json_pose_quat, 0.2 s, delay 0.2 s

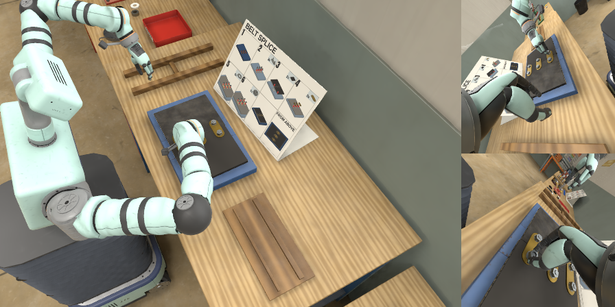R 443 -35 913, 0 -2 -100, 11 99 -2, 4, tips 13 29 105, 13 53 105, 5 37 56. L 426 247 1001, 0 -1 -100, -43 90 -1, 17, tips 13 -19 104, 13 -61 105, 5 -37 62. Base. Camera 287 -716 1887, 25 50 -83, 90 -44 0
{"right": {"position": [0.443, -0.035, 0.913], "rotation": [0.001, -0.057, -0.998, 0.008], "gripper": 0.004, "thumb": [0.013, 0.029, 0.105], "index": [0.013, 0.053, 0.105], "middle": [0.005, 0.037, 0.056]}, "left": {"position": [0.426, 0.247, 1.001], "rotation": [0.001, -0.220, 0.975, -0.003], "gripper": 0.017, "thumb": [0.013, -0.019, 0.104], "index": [0.013, -0.061, 0.105], "middle": [0.005, -0.037, 0.062]}, "base": [0.000, 0.000, 0.000]}

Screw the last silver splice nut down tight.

{"right": {"position": [0.443, -0.034, 0.912], "rotation": [0.004, -0.410, -0.912, 0.005], "gripper": 0.000, "thumb": [0.014, 0.039, 0.101], "index": [0.015, 0.043, 0.102], "middle": [0.005, 0.037, 0.053]}, "left": {"position": [0.427, 0.247, 1.000], "thumb": [0.013, -0.018, 0.104], "index": [0.013, -0.060, 0.105], "middle": [0.005, -0.036, 0.062]}}
